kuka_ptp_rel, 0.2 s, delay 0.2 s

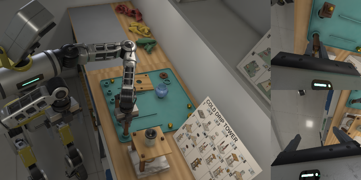R joints 105 11 -75 86 -76 109 -101, 403 4 361, 0 0 -100, 0 100 0, 110. L joints 69 75 -84 117 79 -80 23, 364 327 96, 0 0 -100, 34 94 0, 19. Torso joints 437. Base. Camera 1059 -234 1205, -54 48 -69, 63 77 4

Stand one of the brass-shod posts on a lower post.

L: PTP_REL {A1 1.38, A2 0.51, A3 1.30, A4 0.67, A5 1.60, A6 -2.16, A7 -0.16}
L: GRIP(0.0)
